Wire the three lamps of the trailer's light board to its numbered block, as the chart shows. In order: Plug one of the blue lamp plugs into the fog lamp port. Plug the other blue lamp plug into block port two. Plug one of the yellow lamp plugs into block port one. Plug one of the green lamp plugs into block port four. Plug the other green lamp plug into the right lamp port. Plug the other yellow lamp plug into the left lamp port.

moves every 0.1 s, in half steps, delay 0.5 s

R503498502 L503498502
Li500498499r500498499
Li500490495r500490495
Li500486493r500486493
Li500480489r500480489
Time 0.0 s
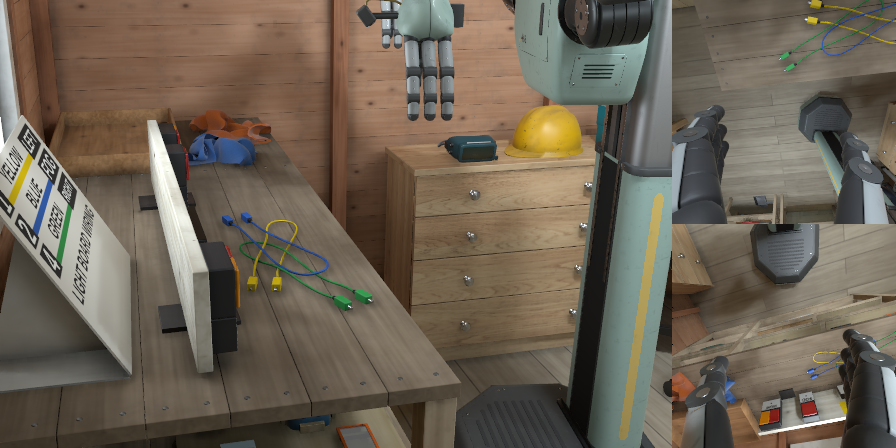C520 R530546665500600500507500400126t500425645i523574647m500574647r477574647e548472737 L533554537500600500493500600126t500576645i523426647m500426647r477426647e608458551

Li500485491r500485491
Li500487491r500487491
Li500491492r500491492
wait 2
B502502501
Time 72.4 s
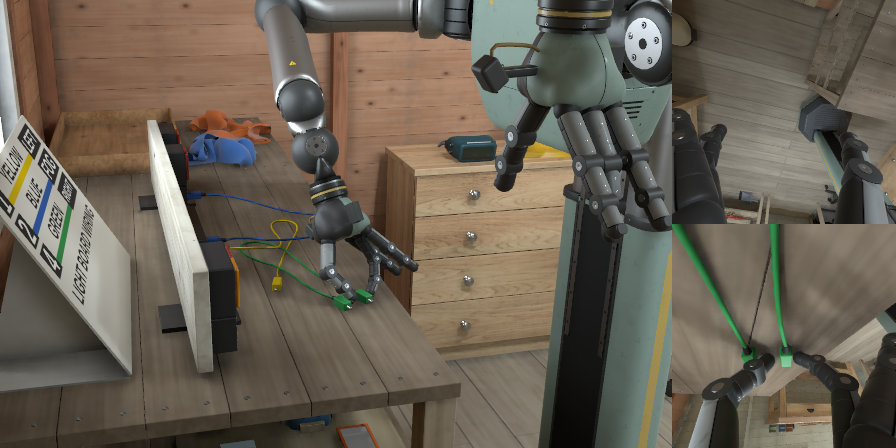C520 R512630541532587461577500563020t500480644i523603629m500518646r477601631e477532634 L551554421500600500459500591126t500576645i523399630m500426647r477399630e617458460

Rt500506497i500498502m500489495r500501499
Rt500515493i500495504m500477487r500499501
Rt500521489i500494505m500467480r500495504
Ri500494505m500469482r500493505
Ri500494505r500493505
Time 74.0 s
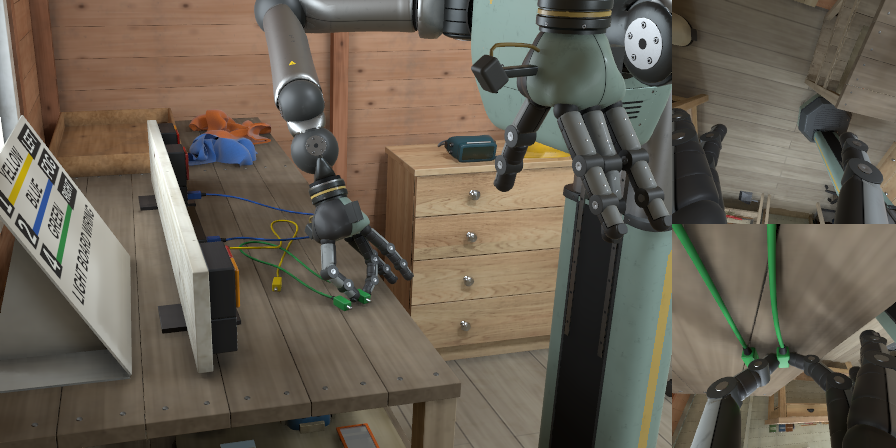C520 R512630541532587461577500563007t500486643i523587641m500511645r477582643e477532634 L551554421500600500459500591126t500576645i523399630m500426647r477399630e617458460

hold
R502486504
R501474506
R502458510500504500500
R503450515500508500500
R501450524501514498500
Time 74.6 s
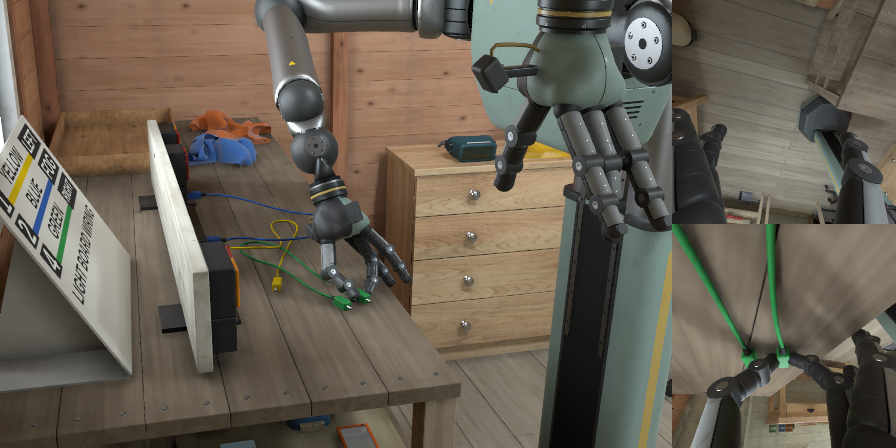C520 R512630541532587461578500563007t500486643i523581644m500511645r477578645e477532634 L551553421500600500459500591126t500576645i523399630m500426647r477399630e617458460

R495452532501524496500
R494460533502528494500
R494468533502528494500
R491476534502528494500
R491482534502528494500e520488549
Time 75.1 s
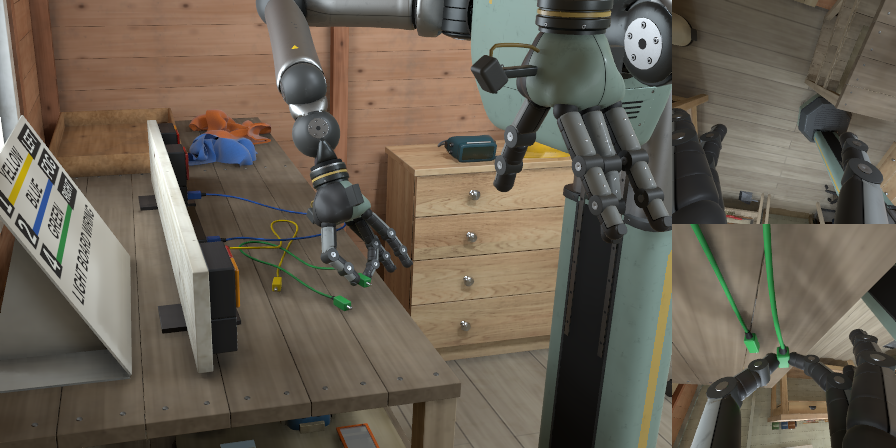C520 R512621543530587460580500560007t500486643i523580645m500511645r477578645e478526641 L551554421500600500459500591126t500576645i523399630m500426647r477399630e617458460

R490484535502528494500
R490484535501528496500
R490488538501530496500
R490492538501528496500
R488492537501528493500
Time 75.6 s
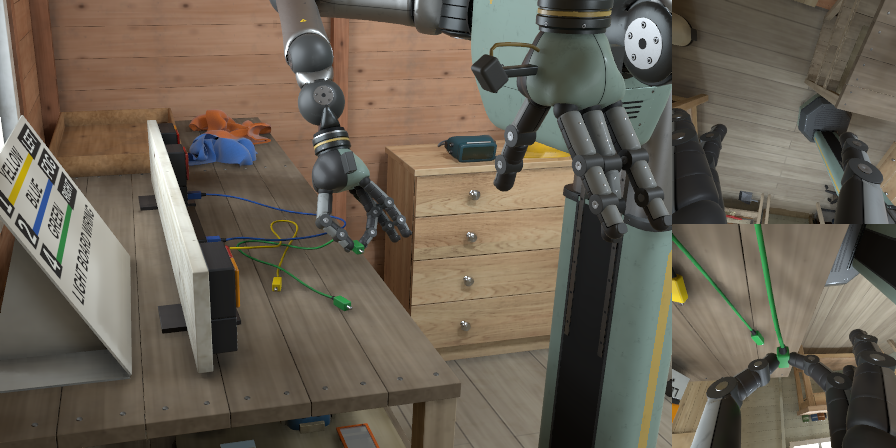C520 R509612552523586455593494537007t500486643i523580645m500511645r477578645e484523656 L551553422500600500459500591126t500576645i523399630m500426647r477399630e617458460

R487492536499528494500
R484494536499530494500
R486494537499530494500
R484496536499528494500
R483498535499528494500
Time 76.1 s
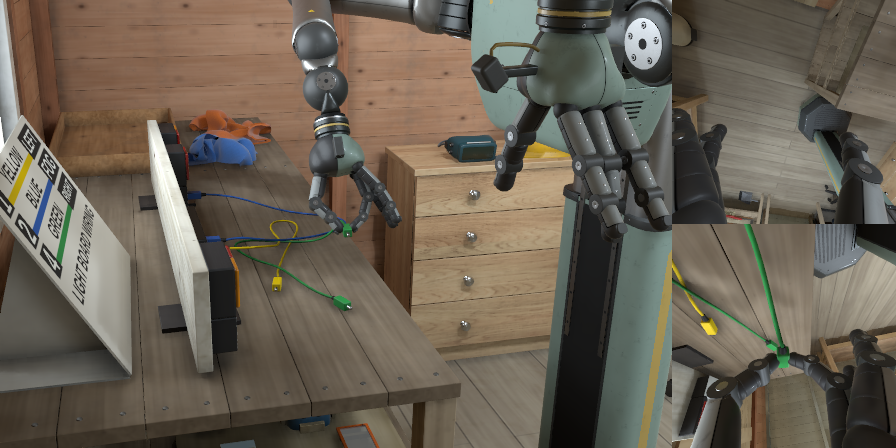C520 R506609562514586450599489511007t500486643i523580645m500511645r477578645e492524670 L551553422500600500459500591126t500576645i523399630m500426647r477399630e617458460

R483500535499530494500
R480500535498530496500
R478500534498528496500
R479500532498528496500
R475502534498530496500
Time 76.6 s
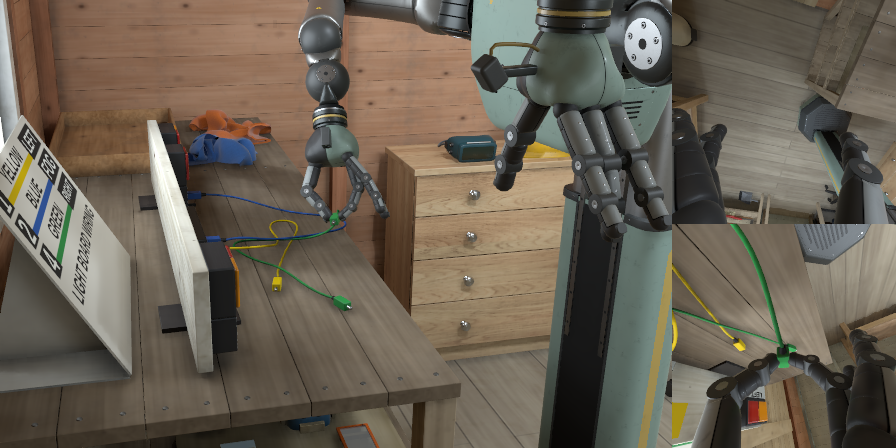C520 R501608571505585447597484483007t500486643i523580645m500511645r477578645e502526682 L551553422500600500459500591126t500576645i523399630m500426647r477399630e617458460

R475502534498530496500
R477502532497528495500
R476502530495528496500
R473504527497530498500
R472506526497530498500
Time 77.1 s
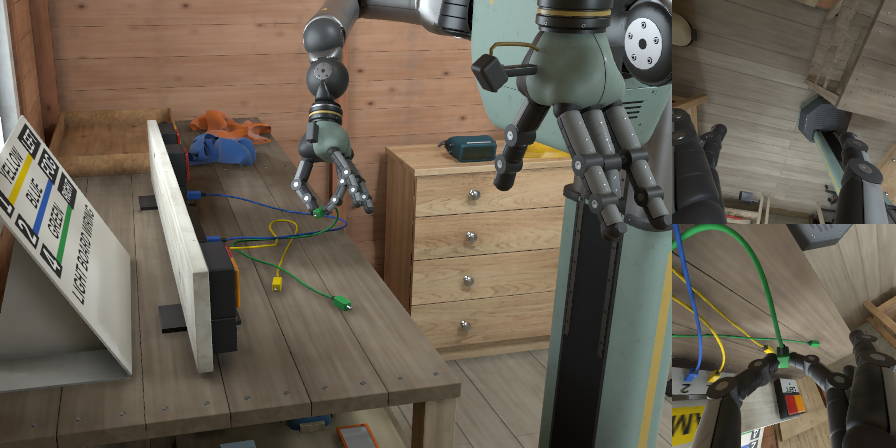C520 R495608580494584446588479458007t500486643i523580645m500511645r477578645e513529691 L551553422500600500459500591126t500576645i523399630m500426647r477399630e617458460

R470506527495530496500
R470508527495528496500
R470508527497528498500
R466510527497530498500
R460510527494530498500
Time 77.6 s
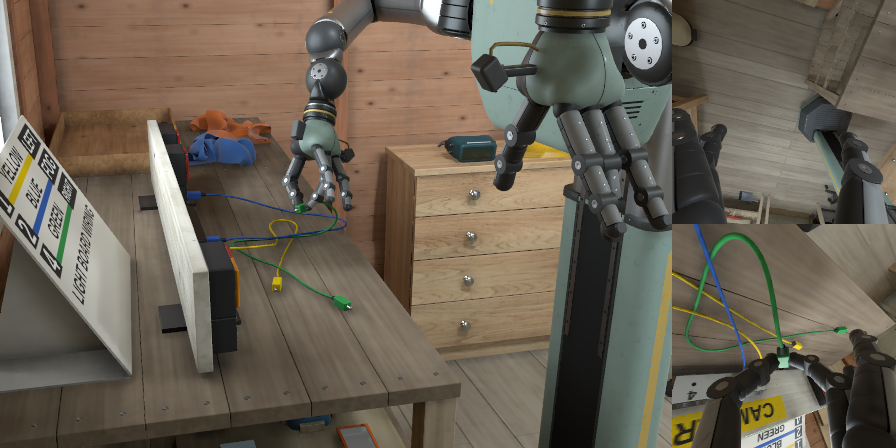C520 R487609588483583446572474436007t500486643i523580645m500511645r477578645e522531696 L551553422500600500459500591126t500576645i523399630m500426647r477399630e616458460

R458512527494528498500
R453514524496528499500
R447518519496528499500
R444522509496522499500
R445522502497516500500
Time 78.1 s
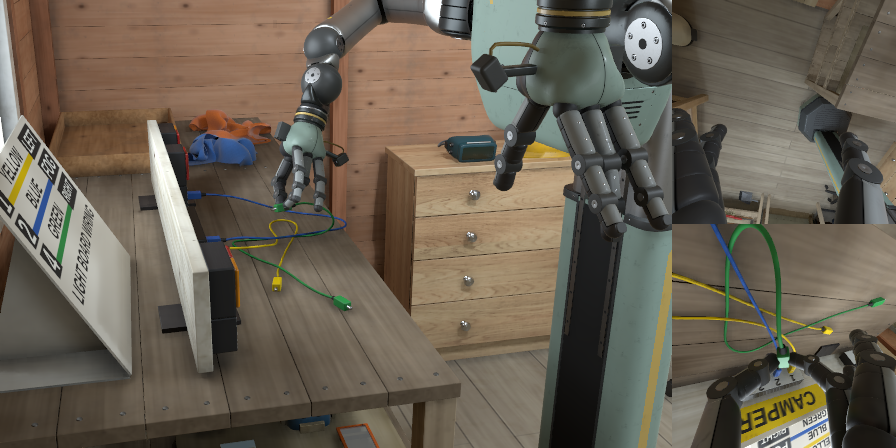C520 R477612595471581450551469420007t500486643i523580645m500511645r477578645e526531698 L551553422500600500459500591126t500576645i523399630m500426647r477399630e616458460

R454518497
R464514497500502500500
R473510496
R484506495
R494502498e485496493
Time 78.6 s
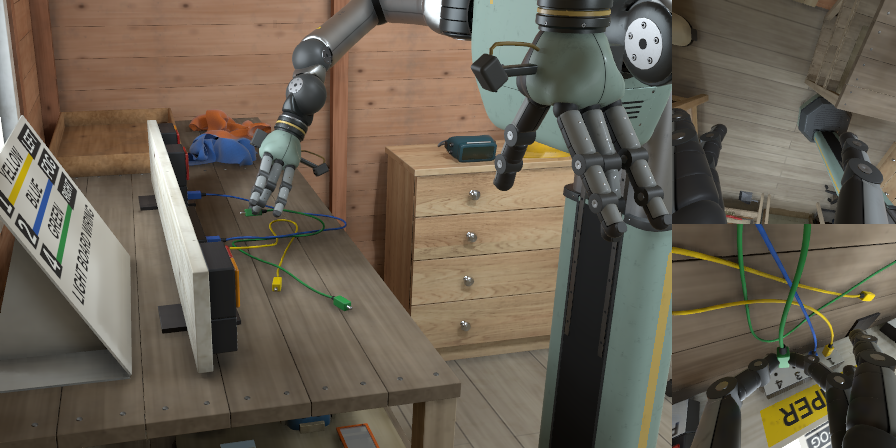C520 R463617600461580454531464412007t500486643i523580645m500511645r477578645e521532696 L551553422500600500459500591126t500576645i523399630m500426647r477399630e616458460

R500500500e493494497
hold
hold
hold
hold
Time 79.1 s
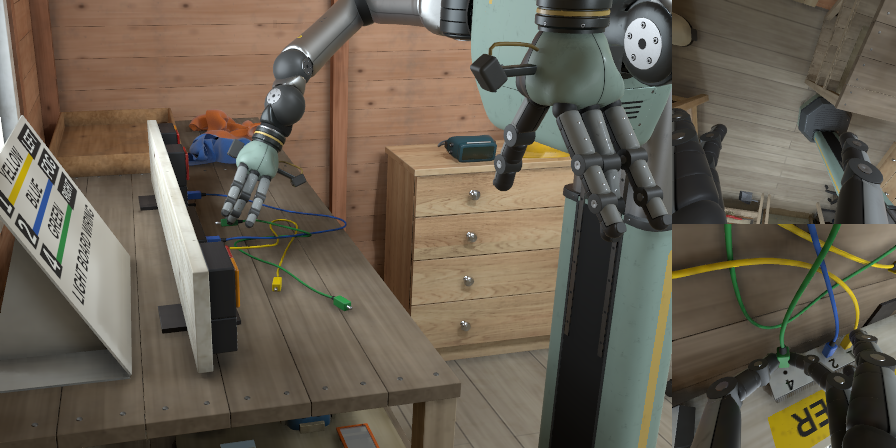C520 R454621598460580455529464411007t500486643i523580645m500511645r477578645e515531692 L551553422500600500459500591126t500576645i523399630m500426647r477399630e617458460

R497498500
R491496498
R488496496500498500500
R485496493
R485498493500498500500
R487498494
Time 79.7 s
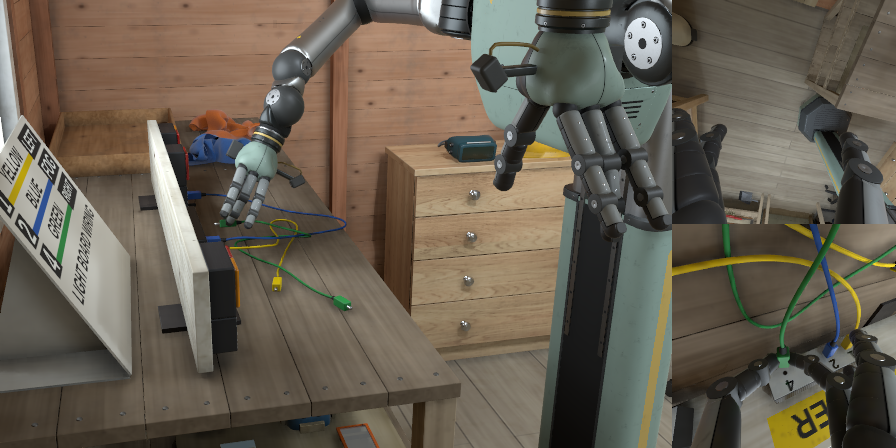C520 R454621598460580455529464411007t500486643i523580645m500511645r477578645e515531692 L551553422500600500459500591126t500576645i523399630m500426647r477399630e617458460

R490498497500498500500
R494498498
R497500500
hold
hold
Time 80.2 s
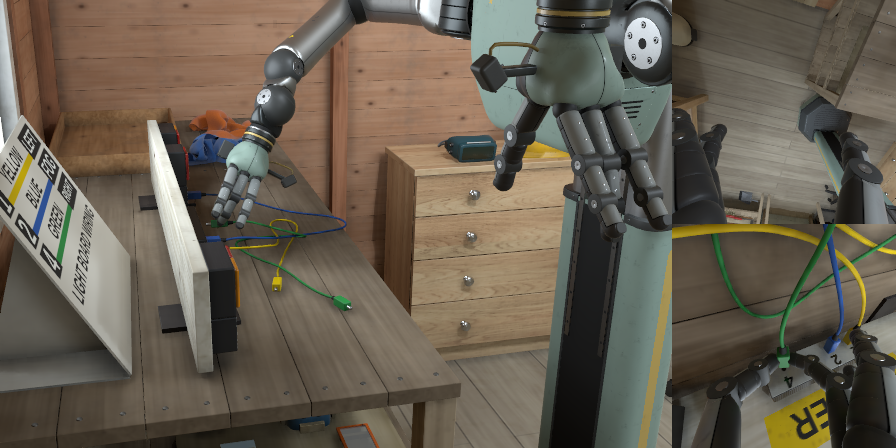C520 R450621597461580454530464412007t500486643i523580645m500511645r477578645e512530690 L551553422500600500459500591126t500576645i523399630m500426647r477399630e617458460

hold
hold
R503498500
hold
R503498500
hold
R503498500
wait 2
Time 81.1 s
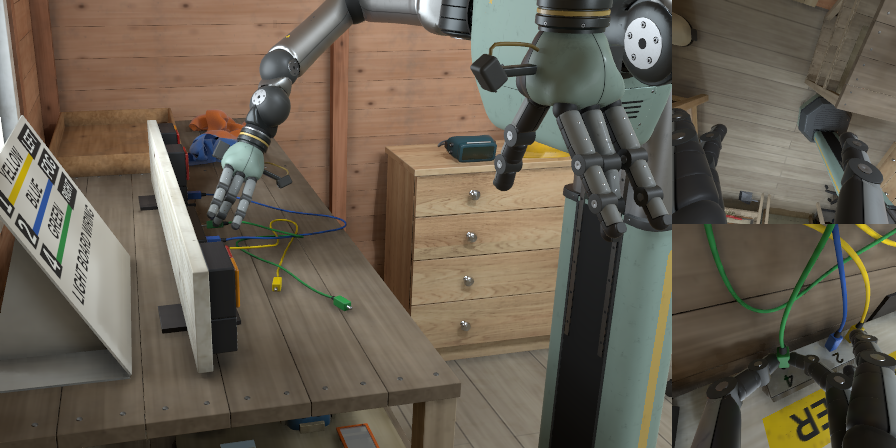C520 R449621596461580454531464412007t500486643i523580645m500511645r477578645e511530689 L551553422500600500459500591126t500576645i523399630m500426647r477399630e617458460

hold
R501500498
R500502500
R497502500
hold
R498496499
R497496500
R497498500
R497500500
hold
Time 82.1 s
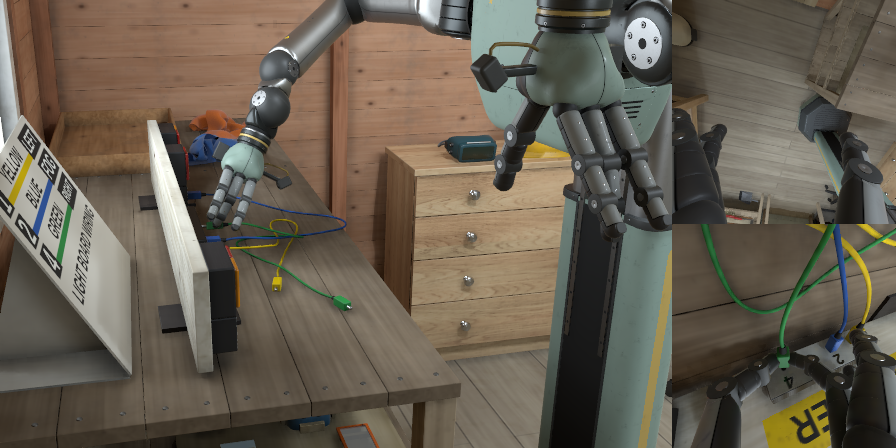C520 R448621596461580454531464412007t500486643i523580645m500511645r477578645e510530689 L551553422500600500459500591126t500576645i523399630m500426647r477399630e617458460

R497498500
R498498499
R498498499
R498498499
R498498499
